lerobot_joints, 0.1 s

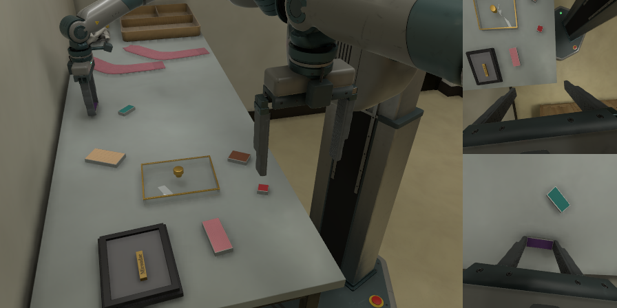R joints 46 84 -64 89 -94 73 -147, 455 -672 817, -1 0 -100, 48 88 0, 69. L joints 109 46 -91 140 -72 88 -16, 386 184 1061, 0 1 -100, -94 34 0, 128. Torso joints 705. Base. Camera 820 553 1465, -50 -64 -58, -79 61 0
{"right_j1.pos": 46.5, "right_j2.pos": 84.4, "right_j3.pos": -64.1, "right_j4.pos": 89.0, "right_j5.pos": -93.6, "right_j6.pos": 72.7, "right_j7.pos": -146.9, "right_grip.pos": 54, "left_j1.pos": 108.6, "left_j2.pos": 45.6, "left_j3.pos": -91.0, "left_j4.pos": 140.3, "left_j5.pos": -72.3, "left_j6.pos": 88.1, "left_j7.pos": -15.6, "left_grip.pos": 100, "t1.pos": 704.8, "forward.pos": 0.0, "left.pos": 0.0, "turn_left.pos": 0.0}

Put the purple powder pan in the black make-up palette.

{"right_j1.pos": 46.4, "right_j2.pos": 84.6, "right_j3.pos": -64.1, "right_j4.pos": 89.5, "right_j5.pos": -93.9, "right_j6.pos": 72.3, "right_j7.pos": -146.6, "right_grip.pos": 50, "left_j1.pos": 108.6, "left_j2.pos": 45.6, "left_j3.pos": -91.0, "left_j4.pos": 140.4, "left_j5.pos": -72.3, "left_j6.pos": 88.1, "left_j7.pos": -15.6, "left_grip.pos": 100, "t1.pos": 704.8, "forward.pos": 0.1, "left.pos": 0.0, "turn_left.pos": 0.0}
